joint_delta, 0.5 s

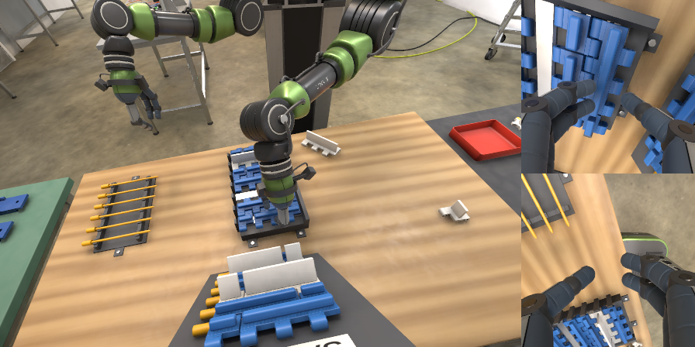R joints 40 -18 127 25 -84 135, 328 -382 193, -9 -1 -100, -99 -13 9, 27, tips 0 -22 145, 12 21 146, -12 21 146. L joints -33 11 78 -29 -72 -111, 505 -13 81, -7 -12 -99, 86 50 -12, 26, tips 0 22 146, 12 -21 147, -12 -21 147. Torso joints 793. Base. Camera 791 58 576, -61 -20 -77, -19 98 -10

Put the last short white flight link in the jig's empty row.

R499500500499501500499t500500500i500499499m500499499 L641390631468411587501t500500500i500500500m500500500 B500500500
